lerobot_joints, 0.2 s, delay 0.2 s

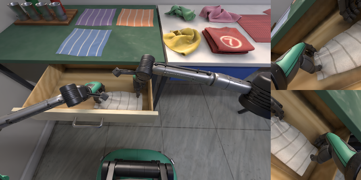R joints 80 27 -86 102 51 -78 69, 480 10 672, -34 0 -94, 93 14 -33, 43, tips 15 18 124, 21 75 126, 4 76 125, -13 76 121, -27 77 110. L joints 35 65 -51 127 21 -62 62, 459 205 648, -1 0 -100, -100 5 1, 47, tips 15 -16 124, 21 -79 125, 4 -79 125, -12 -78 122, -27 -80 109. Torso joints 133. Base. Camera 198 3 1151, 52 3 -85, 4 -100 -1
{"right_j1.pos": 80.0, "right_j2.pos": 27.1, "right_j3.pos": -85.6, "right_j4.pos": 101.5, "right_j5.pos": 50.7, "right_j6.pos": -77.6, "right_j7.pos": 68.9, "right_grip.pos": 45, "right_thumb_x.pos": 14.7, "right_thumb_y.pos": 17.8, "right_thumb_z.pos": 124.0, "right_index_x.pos": 21.4, "right_index_y.pos": 75.5, "right_index_z.pos": 125.6, "right_middle_x.pos": 4.0, "right_middle_y.pos": 75.6, "right_middle_z.pos": 125.2, "right_ring_x.pos": -12.6, "right_ring_y.pos": 76.1, "right_ring_z.pos": 121.4, "right_little_x.pos": -27.1, "right_little_y.pos": 77.4, "right_little_z.pos": 109.6, "left_j1.pos": 35.0, "left_j2.pos": 65.0, "left_j3.pos": -51.4, "left_j4.pos": 127.1, "left_j5.pos": 20.9, "left_j6.pos": -62.1, "left_j7.pos": 62.2, "left_grip.pos": 49, "left_thumb_x.pos": 15.2, "left_thumb_y.pos": -16.3, "left_thumb_z.pos": 124.4, "left_index_x.pos": 20.9, "left_index_y.pos": -78.5, "left_index_z.pos": 125.2, "left_middle_x.pos": 3.9, "left_middle_y.pos": -78.5, "left_middle_z.pos": 124.9, "left_ring_x.pos": -12.4, "left_ring_y.pos": -78.4, "left_ring_z.pos": 121.7, "left_little_x.pos": -27.4, "left_little_y.pos": -79.5, "left_little_z.pos": 109.5, "t1.pos": 133.3, "forward.pos": 0.0, "left.pos": 0.0, "turn_left.pos": 0.0}

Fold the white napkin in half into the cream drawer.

{"right_j1.pos": 80.0, "right_j2.pos": 27.0, "right_j3.pos": -85.6, "right_j4.pos": 101.4, "right_j5.pos": 50.7, "right_j6.pos": -77.6, "right_j7.pos": 68.9, "right_grip.pos": 44, "right_thumb_x.pos": 14.8, "right_thumb_y.pos": 17.8, "right_thumb_z.pos": 124.0, "right_index_x.pos": 21.3, "right_index_y.pos": 75.7, "right_index_z.pos": 125.6, "right_middle_x.pos": 4.0, "right_middle_y.pos": 75.7, "right_middle_z.pos": 125.1, "right_ring_x.pos": -12.6, "right_ring_y.pos": 76.2, "right_ring_z.pos": 121.4, "right_little_x.pos": -27.1, "right_little_y.pos": 77.6, "right_little_z.pos": 109.6, "left_j1.pos": 34.5, "left_j2.pos": 65.4, "left_j3.pos": -51.5, "left_j4.pos": 127.5, "left_j5.pos": 21.0, "left_j6.pos": -62.1, "left_j7.pos": 62.4, "left_grip.pos": 70, "left_thumb_x.pos": 15.1, "left_thumb_y.pos": -6.9, "left_thumb_z.pos": 124.4, "left_index_x.pos": 20.8, "left_index_y.pos": -90.3, "left_index_z.pos": 125.1, "left_middle_x.pos": 3.9, "left_middle_y.pos": -90.0, "left_middle_z.pos": 125.3, "left_ring_x.pos": -12.4, "left_ring_y.pos": -87.5, "left_ring_z.pos": 121.6, "left_little_x.pos": -27.1, "left_little_y.pos": -86.8, "left_little_z.pos": 109.5, "t1.pos": 133.2, "forward.pos": -0.1, "left.pos": 0.0, "turn_left.pos": 0.0}
